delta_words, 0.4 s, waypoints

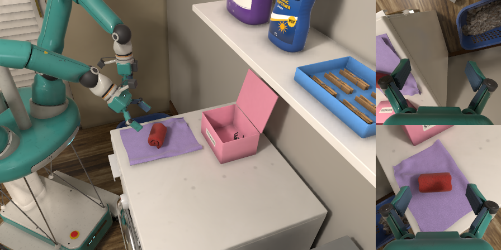R -148 706 857, 73 67 -12, -17 0 -99, 96. L -240 732 1070, 1 99 -12, 1 12 99, 96. Camera 1665, 0 65 76, 100 0 0

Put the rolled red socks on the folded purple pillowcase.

R left 22 up 49 near 22 cw 4 tipleft 1 L near 1 tipaway 0 open 1
